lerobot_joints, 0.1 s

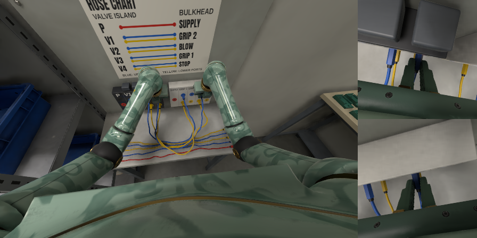R joints 30 5 -16 97 50 -125 60, 532 -182 162, 38 0 -93, 0 -100 0, 13. L joints 37 -3 -33 87 46 -122 75, 530 50 163, 38 0 -92, 0 -100 0, 11. Torso joints 461. Base. Camera 101 -9 635, 53 -6 -84, -12 -99 0
{"right_j1.pos": 30.1, "right_j2.pos": 5.1, "right_j3.pos": -15.8, "right_j4.pos": 96.7, "right_j5.pos": 50.5, "right_j6.pos": -125.0, "right_j7.pos": 60.4, "right_grip.pos": 12, "left_j1.pos": 36.9, "left_j2.pos": -3.3, "left_j3.pos": -32.9, "left_j4.pos": 86.9, "left_j5.pos": 46.0, "left_j6.pos": -122.2, "left_j7.pos": 75.4, "left_grip.pos": 10, "t1.pos": 461.3, "forward.pos": 0.0, "left.pos": 0.0, "turn_left.pos": 0.0}

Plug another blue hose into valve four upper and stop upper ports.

{"right_j1.pos": 30.4, "right_j2.pos": 5.2, "right_j3.pos": -15.9, "right_j4.pos": 96.0, "right_j5.pos": 50.4, "right_j6.pos": -124.5, "right_j7.pos": 60.1, "right_grip.pos": 24, "left_j1.pos": 37.1, "left_j2.pos": -3.3, "left_j3.pos": -32.9, "left_j4.pos": 86.4, "left_j5.pos": 45.9, "left_j6.pos": -121.8, "left_j7.pos": 75.2, "left_grip.pos": 24, "t1.pos": 461.2, "forward.pos": -0.2, "left.pos": 0.0, "turn_left.pos": 0.0}
